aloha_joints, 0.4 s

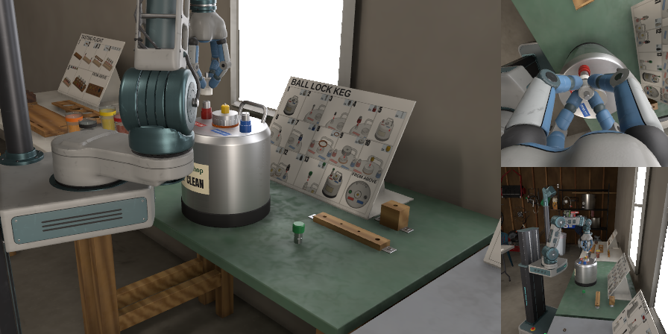R joints 50 -109 11 92 1 76 108, 364 196 307, 2 2 -100, 63 -77 0, 17, tips 0 -17 156, 20 0 157, 0 19 157, -16 0 156. Torso joints 592. Base. Camera -64 -1020 554, 39 86 -34, 91 -41 1
[0.868, -1.899, 0.186, 1.599, 0.026, 1.334, 1.892, 0.11, 0.000, -0.017, 0.156, 0.020, 0.000, 0.157, 0.000, 0.019, 0.157, -0.016, 0.000, 0.156, 0.592, 0.000, 0.000, 0.000]

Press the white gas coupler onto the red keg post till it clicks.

[0.935, -1.976, 0.154, 1.729, 0.059, 1.155, 1.871, 0.01, 0.001, 0.000, 0.147, -0.011, 0.000, 0.138, 0.003, -0.009, 0.140, 0.008, 0.000, 0.140, 0.592, 0.000, 0.000, 0.000]
